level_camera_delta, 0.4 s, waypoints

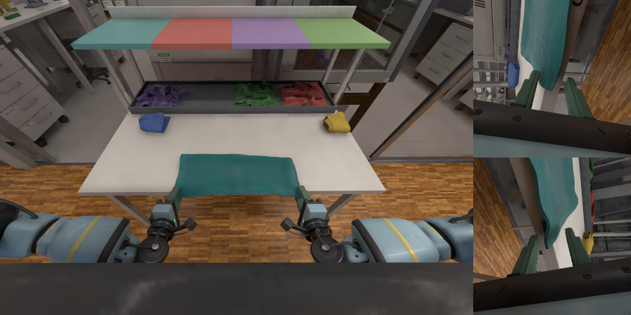R 216 527 259, 0 34 94, 0 -94 34, 40. L -207 541 262, 0 35 94, -1 94 -35, 40. Base. Head 0 52. Camera 1336, 0 78 62, 100 0 0

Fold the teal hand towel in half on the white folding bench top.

R499500506 L500509499 B500500500 E500500
